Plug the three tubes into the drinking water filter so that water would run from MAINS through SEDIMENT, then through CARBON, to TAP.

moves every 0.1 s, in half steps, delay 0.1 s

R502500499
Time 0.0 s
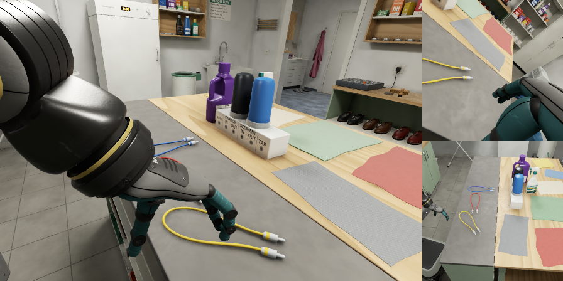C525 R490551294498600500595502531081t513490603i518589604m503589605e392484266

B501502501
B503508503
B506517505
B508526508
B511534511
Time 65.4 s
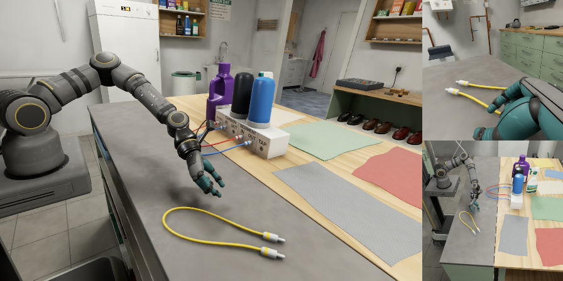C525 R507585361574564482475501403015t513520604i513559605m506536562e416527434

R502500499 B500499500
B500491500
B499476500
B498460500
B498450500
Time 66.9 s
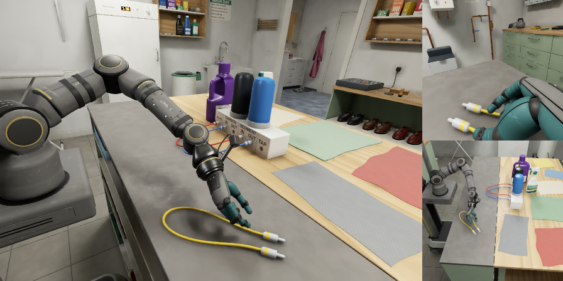C525 R521585337574564482475501403015t513520604i513559605m506536562e430527411

R537518488
R550528483
R550530483
R540528486
R529524490
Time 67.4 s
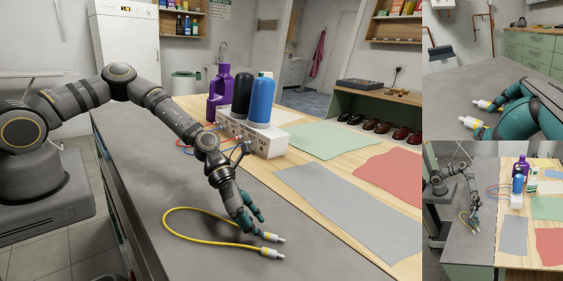C525 R529590335574564482475501403015t513520604i513559605m506536562e436531408

R519522493
R515520494e509534500
R510516497
hold
hold
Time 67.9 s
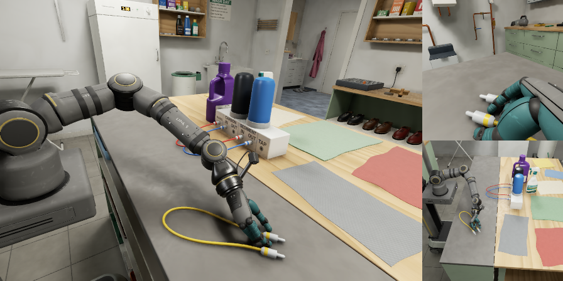C525 R532594333574564482475501403015t513520604i513559605m506536562e440538406

R500502500t499500500
hold
Rt499505500i499495500
hold
R500504500i500494500
Rt499504500i500493500
Rt500504500i501493500
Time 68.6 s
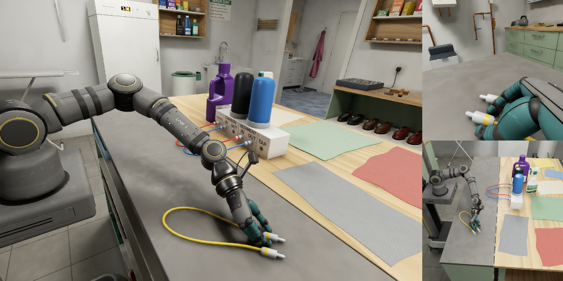C525 R532594333575564482475501403010t513524605i513557606m506536562e440538406

R503504501t500504500i501492499
R503504501t500505500i501491499
Rt499501500i500496499
R502496499t500510497i501488496m500500499
R503484501t501520492i503479491m500500497
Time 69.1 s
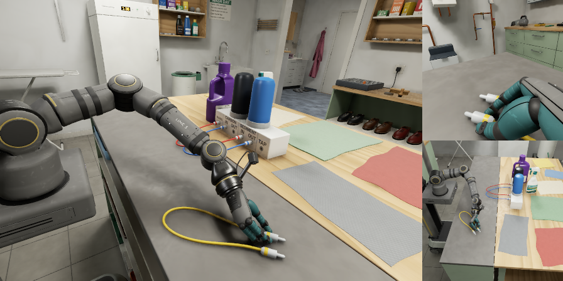C525 R532594333575564482475501403004t514527605i514551606m506536562e440538406

R503472501t502526488i505474487
R500464500t502518493i503482492m500500497
R500468500t502510496i500488495m500500497
Ri501489496
Rt504511496m500500497
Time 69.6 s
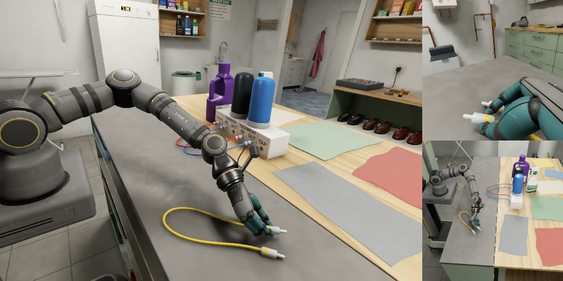C525 R533589334574564482476501403002t511528604i515549605m506536558e439535406

Rt504512496
hold
Rm500500498
hold
hold
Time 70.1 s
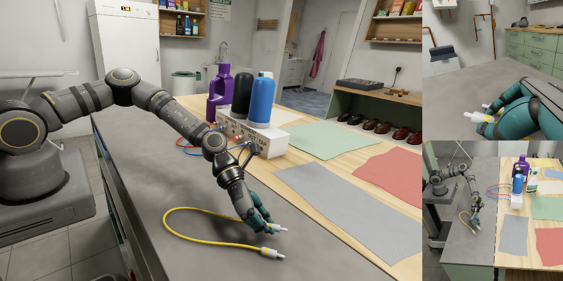C525 R533588334574564482475501403003t513527604i514549605m506537555e439535406

Rm500501498
hold
R499498503500498500500
R497490520500492500500
R491482543500486500500
R484470574500478500500
R479464594500474500500
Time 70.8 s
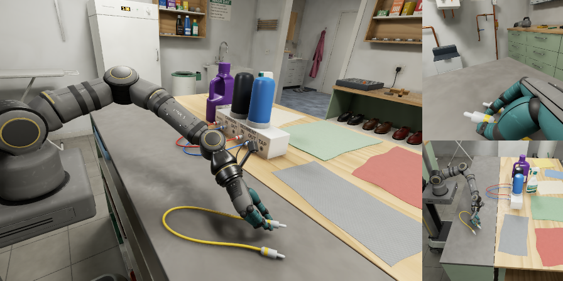C525 R532587337575564485479501402003t513527604i514549605m506538553e437533407

R476466611500472500500
R475474618500474500500
R474482621500476500500t502515495i502487495
R475486618500480500500t502517494i502485494
R477492617500482500500t503520493i503482493
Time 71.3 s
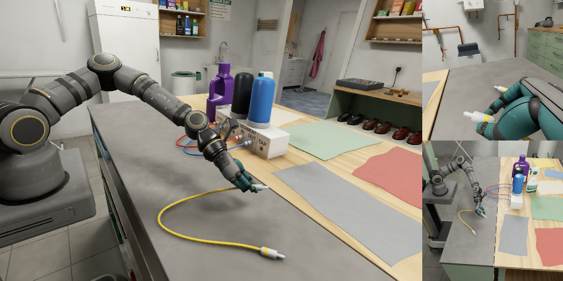C525 R527581360577564499498501400003t513527604i514549605m506538553e422526416

R478496615500484500500t502513496i501489496e441500526
R479498612500484500500t502512496
R478500610500484500500i501489496
R478502610500486500500t502511497
R477502613500486500500
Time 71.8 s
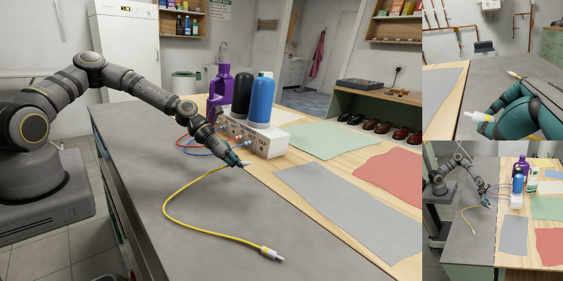C525 R522580386576564509511501401003t513528604i513550606m506538553e409526422

R477502613501486502500
R477502613501486502500
R479502612503486501500
R479504612502486499500
R478504610500486500500e477516507
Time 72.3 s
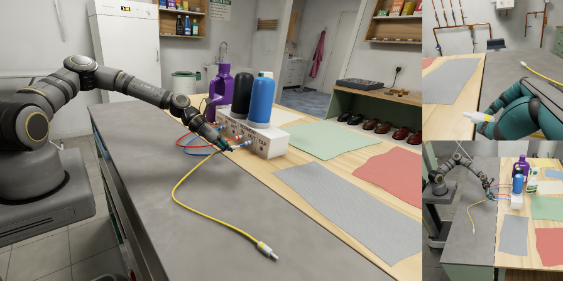C525 R517580410575564517521501402003t513528604i514550606m506538553e400530425

R478504610500486500500e480514506
R478504610500486500500e487514505
R480504609502486499500
R479504608502488499500
R480506602500488500500
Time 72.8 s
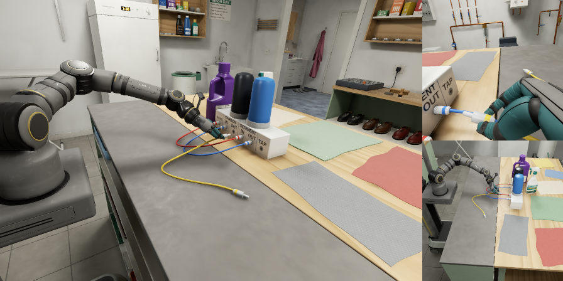C525 R512581435573564525531501405003t513528604i514550606m506538553e395534427

R493512587501488502500
R506518569501488502500
R522524547501488502500
R533528533500490500500e538518496
R537528524502490499500e545512495
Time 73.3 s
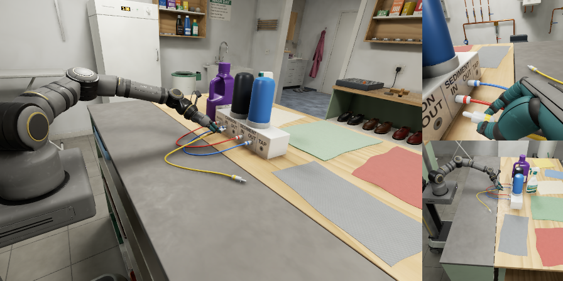C525 R511584453570564531539502408003t513528604i514550606m506538553e398539427

R534526518502492499500e542510494
R524518512e527512495
R513508504500496500500t503511496e514504497
Re502502499
hold
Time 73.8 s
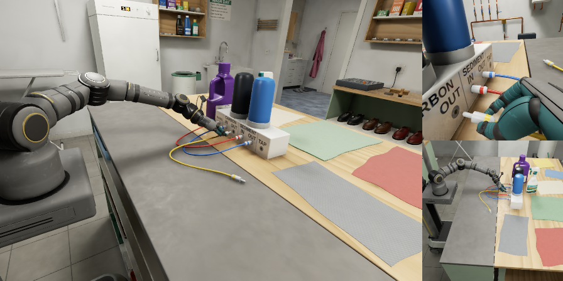C525 R517589458569564534543501410003t513528604i514550606m506538553e406542426

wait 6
R501498497
hold
hold
hold
hold
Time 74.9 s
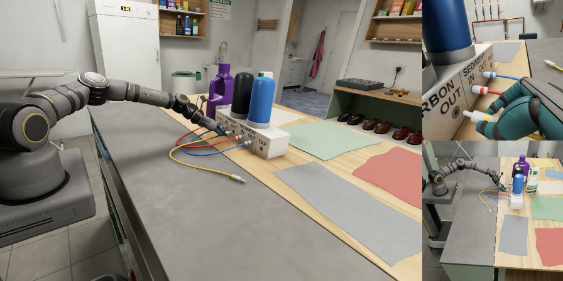C525 R517589457569564535544501410003t515528604i514550606m506538553e406542427

hold
hold
Rt500511497
hold
hold
hold
